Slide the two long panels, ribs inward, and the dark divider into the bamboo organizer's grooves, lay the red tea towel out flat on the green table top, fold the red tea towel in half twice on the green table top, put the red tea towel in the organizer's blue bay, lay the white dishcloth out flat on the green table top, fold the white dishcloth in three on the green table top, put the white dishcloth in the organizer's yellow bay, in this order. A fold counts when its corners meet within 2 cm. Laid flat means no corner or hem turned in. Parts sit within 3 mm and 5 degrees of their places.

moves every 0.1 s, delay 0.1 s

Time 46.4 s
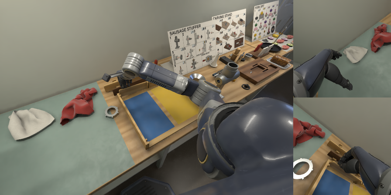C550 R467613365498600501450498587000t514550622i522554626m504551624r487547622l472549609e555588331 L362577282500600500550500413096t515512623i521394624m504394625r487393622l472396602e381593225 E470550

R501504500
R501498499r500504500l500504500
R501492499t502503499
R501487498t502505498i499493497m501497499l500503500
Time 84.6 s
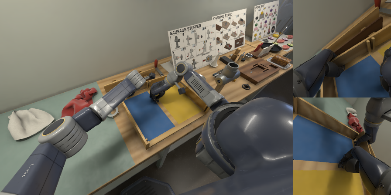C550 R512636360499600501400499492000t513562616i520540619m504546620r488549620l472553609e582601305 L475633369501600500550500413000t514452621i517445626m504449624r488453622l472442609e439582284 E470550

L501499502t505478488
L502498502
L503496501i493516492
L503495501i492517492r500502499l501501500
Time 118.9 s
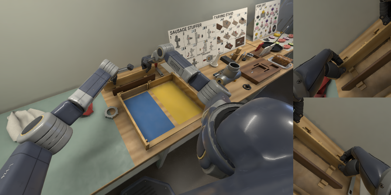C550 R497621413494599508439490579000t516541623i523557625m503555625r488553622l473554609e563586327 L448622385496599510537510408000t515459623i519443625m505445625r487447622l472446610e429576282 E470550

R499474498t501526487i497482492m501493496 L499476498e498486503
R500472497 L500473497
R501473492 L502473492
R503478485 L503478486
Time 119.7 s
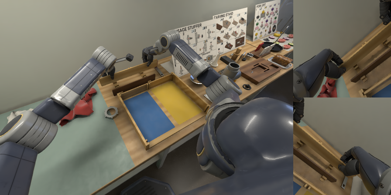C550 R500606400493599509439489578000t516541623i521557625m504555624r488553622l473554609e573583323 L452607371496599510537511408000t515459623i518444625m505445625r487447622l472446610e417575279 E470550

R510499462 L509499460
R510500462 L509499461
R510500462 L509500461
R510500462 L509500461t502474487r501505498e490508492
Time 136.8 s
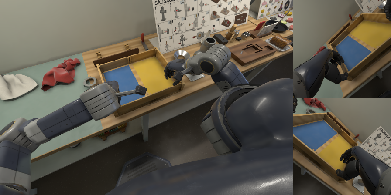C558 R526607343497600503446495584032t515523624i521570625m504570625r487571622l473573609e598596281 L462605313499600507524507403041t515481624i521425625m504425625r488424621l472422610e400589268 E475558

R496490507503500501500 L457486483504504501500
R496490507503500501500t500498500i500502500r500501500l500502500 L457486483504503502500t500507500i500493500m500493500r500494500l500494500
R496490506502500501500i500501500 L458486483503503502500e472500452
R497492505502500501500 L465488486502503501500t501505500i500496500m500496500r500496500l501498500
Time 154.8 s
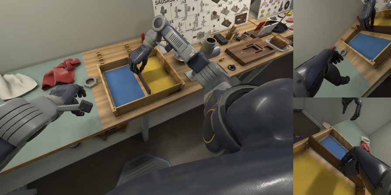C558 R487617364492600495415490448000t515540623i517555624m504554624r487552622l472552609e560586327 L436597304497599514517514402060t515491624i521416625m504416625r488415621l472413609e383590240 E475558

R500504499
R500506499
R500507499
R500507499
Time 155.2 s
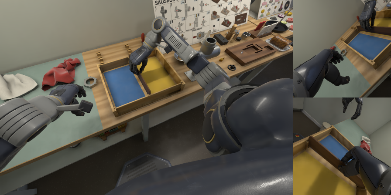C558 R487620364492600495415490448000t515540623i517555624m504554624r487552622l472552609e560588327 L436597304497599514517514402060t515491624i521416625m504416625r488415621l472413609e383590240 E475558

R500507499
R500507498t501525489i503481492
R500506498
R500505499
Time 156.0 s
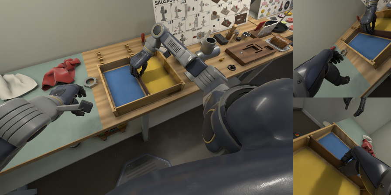C558 R486625364491600495415490448000t515539623i516555624m504554624r487552622l472552609e559590326 L436597304497599514517514402060t515491624i521416625m504416625r488415621l472413609e383590240 E475558

R500506499
Ri501483492 L500500500
Ri495490496m500496498r501495497
hold
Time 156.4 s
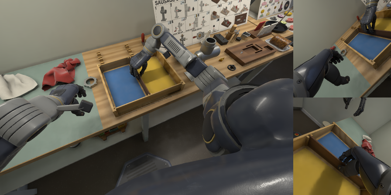C558 R486625364491600496415490448000t515539623i522555625m504554624r488552622l472552609e560590326 L436597304497599514517514402060t515491624i521416625m504416625r488415621l472413609e383590240 E475558

Ri499484493
R500505499
Rt501518492i500488495m501496498r500496498
R500504499t500506498i501495499m500499500r500499499
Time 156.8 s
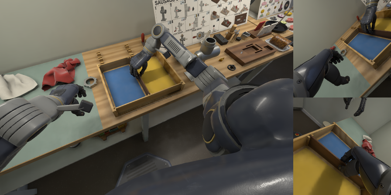C558 R486625364491600496415490448000t515540623i520556625m503554624r487552622l472552609e559590326 L436597304497599514517514402060t515491624i521416625m504416625r488415621l472413609e382590240 E475558

Rt500499500i501501500m500501500r500501500l500501500
R500502499t500498500i500503500m500502500r500502500l500503500
R500499499t500501500i500501500m500501500r500501500l500501500
R501497498t500500499i500501500m500501500r500501500l500502500
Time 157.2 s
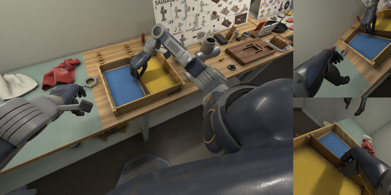C558 R486626364492600495415490448004t515537623i521558625m504556625r487554621l472554609e559590325 L436597304497599514517514402060t515491624i521416625m504416625r488415621l472413609e383590240 E475558

R501496498t500496500i500504500m500506500r500506500l500505500
R500497499t500485500i500512500m500512500r501513500l499515501
Rt500486501m500512500l499513501e501495503
R500499499t500491501m500508501r500509500l500509500
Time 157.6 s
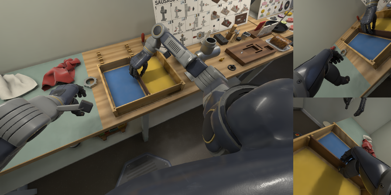C558 R486625364492600495415490448021t515529623i521566625m503564625r488563621l472564609e560589326 L436597304497599514517514402060t515491624i521416625m504416625r488415621l472413609e383590240 E475558

Rr500506500l501506500
R500499499
Rr500502500
hold
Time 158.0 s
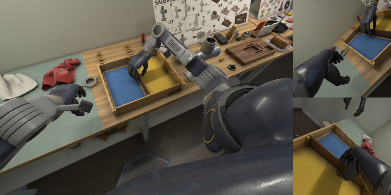C558 R486624364492600495415490448031t515523624i521570625m503570626r488571621l473572610e560589326 L436597304497599514517514402060t515491624i521416625m504416625r488415621l472413609e383590240 E475558

hold
R500496499
R501491499
R501483498
R501478498
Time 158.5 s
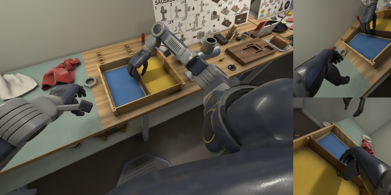C558 R487621363492600495415490448031t515523624i521570625m503570626r488571621l473572610e561587326 L436597304497599514517514402060t515491624i521416625m504416625r488415621l472413609e383590240 E475558

R499476498
R497478498500501500500t500498500i500502500m501502500r500502500l500502500
R495482497500507500500
R493485495500513501500t500497500i500503500m500504500r500503500l500503500
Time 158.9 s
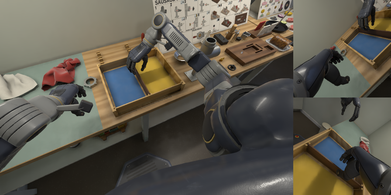C558 R485611363492600496413491452034t515522624i521571625m504571626r488572622l473574610e561585328 L437597304497599514517514402060t515491624i521416625m504416625r488415621l472413609e383590240 E475558

R492488494500516501500
R491490494500517501500t500497500i500503500m500503500r500503500l500503500e509504494
R490491495500517501500
R490492495500517501500t500496500i500503500m500503500r500503500l500504500
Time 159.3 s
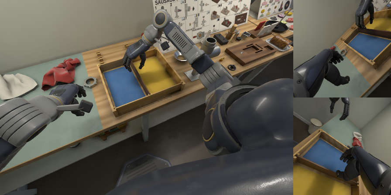C558 R481607361490599498404489475040t515519624i521575625m504575626r488575622l473577610e565587325 L436597304497599514517514402060t515491624i521416625m504416625r488415621l472413609e383590240 E475558

R489492495500517501500
R490491495500517501500t500496500i500503500m500503500r500503500l500503500
R490491494500517501500
R490491494500517501500t500497500i500504500m500503500r500504500l500503500
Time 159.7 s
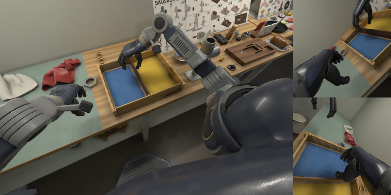C558 R477604360488599501401488498047t515516624i521577625m504578626r488578622l473580610e566589323 L436597304497599514517514402060t515491624i521416625m504416625r488415621l472413609e383590240 E475558

R490492494500517501500e502498501
R489492494500517500500t500497500i500503500m500503500r500503500l500503500
R490491494500517500500i500502500r500502500
R490491493500516501500t500497500i500503500m500503500r500503500l500503500
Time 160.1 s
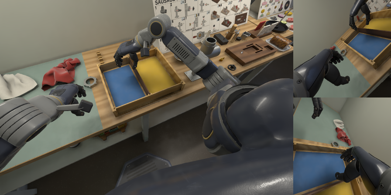C558 R472600358488599504404488524053t515513624i521581625m504581626r488582622l473584610e566588324 L436597304497599514517514402060t515491624i521416625m504416625r488415621l472413609e383590240 E475558

R490492493500516502500
R490492494500515501500t501497500i500502500m500503500r500502500l500502500
R493494495500511501500
R496496497500507500500
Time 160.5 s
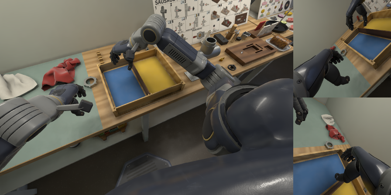C558 R468597356488599506412486546059t515510624i521584625m504584626r488584622l472587610e564587326 L436597304497599514517514402060t515491624i521416625m504416625r488415621l472413609e383590240 E475558

R499499499500504500500
R500499499
hold
hold
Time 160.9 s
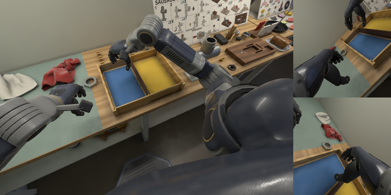C558 R467596355488599507415486550060t515509624i521584625m504585626r488584621l472587610e563587326 L436597304497599514517514402060t515491624i521416625m504416625r488415621l472413609e383590240 E475558

hold
B500507500
B501519500
B501531499
B502542499
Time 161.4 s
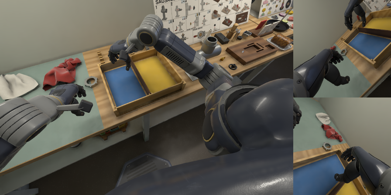C558 R467596355487599507415485550060t515509624i521584625m504585626r488584621l472587610e559587324 L436596304497599514517514402060t515491624i521416625m504416625r488415621l472413609e379590238 E475558

B502552499
B502558499
R500500499 B503561499
B503561499
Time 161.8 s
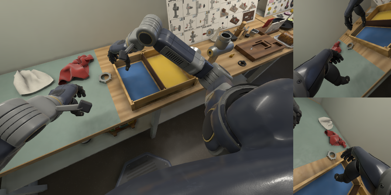C558 R467596355488599507414486550060t515509624i521584625m504585626r488584621l472587610e560587325 L436597304497599514517514402060t515491624i521416625m504416625r488415621l472413609e379590239 E475558

B502557499
B502551499
B502544499
B501534500
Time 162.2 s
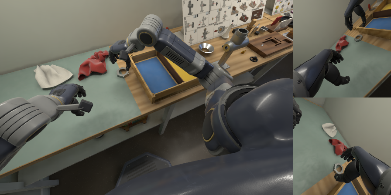C558 R468596356488599507414486550060t515509624i521584625m504585626r488584621l472587610e562587325 L437597304498599514517514403060t515491624i521416625m504416625r488415621l472413609e381590240 E475558

B501521500
hold
hold
hold
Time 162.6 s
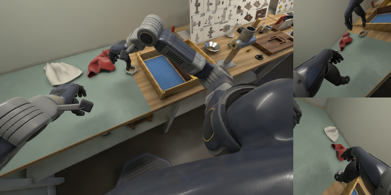C558 R468596356488599507415486550060t515509624i521584625m504585626r488584621l472587610e564587326 L437597304497599514517514402060t515491624i521416625m504416625r488415621l472413609e383590241 E475558

hold
hold
hold
hold
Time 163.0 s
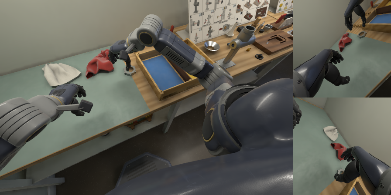C558 R467596355488599507415486550060t515509624i521584625m504585626r488585621l472587610e563587326 L436597304497599514517514402060t515491624i521416625m504416625r488415621l472413609e383590240 E475558

hold
hold
E509498
E532496
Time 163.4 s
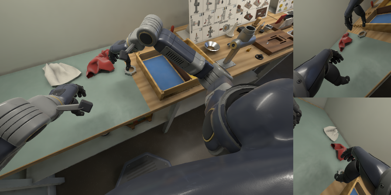C558 R468596355488599507415486550060t515509624i521584625m504585626r488585621l472587610e563587326 L437597304497599514517514402060t515491624i521416625m504416625r488415621l472413609e382590240 E475558

E562492
E584490
E585490
E564492
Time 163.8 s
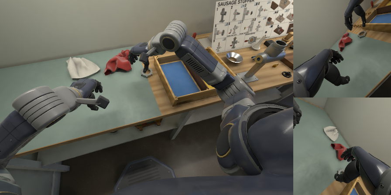C556 R501597358490599510431486571060t515509624i521584625m504585626r488584621l472587610e586588304 L458597317501599514491514401060t515491624i521416625m504416625r488415621l472413609e389591269 E490556

hold
hold
hold
hold
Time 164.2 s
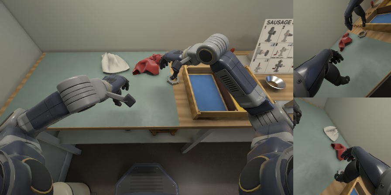C555 R523597355492599511444486581060t515509624i521584625m504585626r488585621l472587610e597588288 L473598322503599514474514404060t515491624i521416625m504416625r488415621l472413609e397591286 E500555

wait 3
Ri500502500m500498499
Rt500494501i499508501m500485494r500492498l500498500
Rt499487501i496515500m501467477r501470486l503479499
Rt500482499i495517498m502464460r502460467l506460484
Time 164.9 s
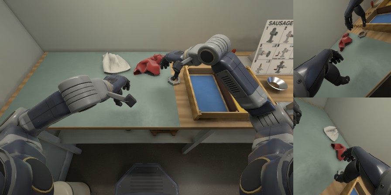C555 R523597355492599511444486581062t515503625i520593626m504567617r488572618l473580610e597588288 L473598322503599514474514404060t515491624i521416625m504416625r488415621l472413609e397591287 E500555

Rt500485498i496513498m502477458r502467455l506456460
Ri498507498r502485464l503475456
Rm500499490l500495470
Rm500500497l500501490
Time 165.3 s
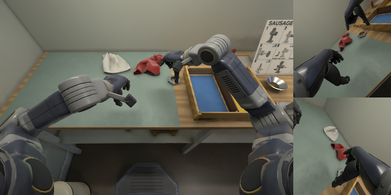C555 R523597355492599511444486581071t515488623i516603624m506544576r490539571l478539563e597588288 L473598322503599514474514404060t515491624i521416625m504416625r488415621l472413609e397591287 E500555

Rt500501500i499499500r500501495l500501495
R499502502500501500500t500509502i499491501
R497505507499502500500t500516501i500488500
R495511517498505499500t500515501
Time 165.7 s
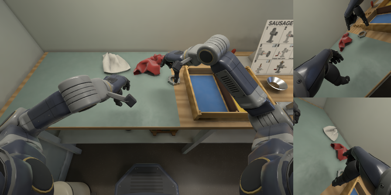C555 R522598357492599511445487582057t515496625i515593627m506544575r490540566l478539560e596588289 L473598322503599514474514404060t515491624i521416625m504416625r488415621l472413609e397591287 E500555

R493517528497508498500t500511500i500496498
R491521534496510498500t500511500i500492500
R490522536496511498500t500512500i500487500
R490522537497511498500t500511500i500488500e476492521
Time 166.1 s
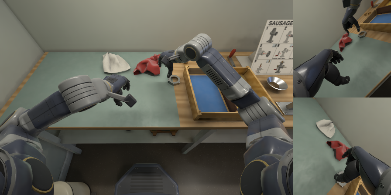C555 R518609373497600504459495591033t515514625i515580626m506544575r490540566l478539560e587587297 L473598322503599514474514404060t515491624i521416625m504416625r488415621l472413609e397591286 E500555

R491521537497511498500t500509500i500489500
R492521533497510498500t500508500i500488500
R493522527498508499500t500509500i500490500
R496521521499505499500t500505500
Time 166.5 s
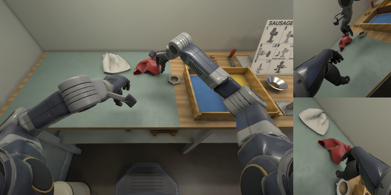C555 R515619386499600499471500596016t515524625i515567626m506544574r490540566l478539560e577584304 L473598322503599514474514404060t515491624i521416625m504416625r488415621l472413609e397591286 E500555

R498519514t500504500
R498517508t500502499i500496499
R499516505t501508498i501491498m500500498r500500498l501500498
R499514504t500503499i500497499m500500499r500500499l501500500
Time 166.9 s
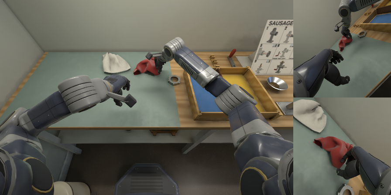C555 R514627391500600499472501596007t516530624i516560624m506544573r490540565l479539559e572585305 L473598322503599514474514404060t515491624i521416625m504416625r488415621l472413609e397591286 E500555

R500513502t500506499i500496499m500500498r500500498l500500499e497501500
R500511501t499498501i499505501m500500501r500500501l500500501
R500509500
R500508500
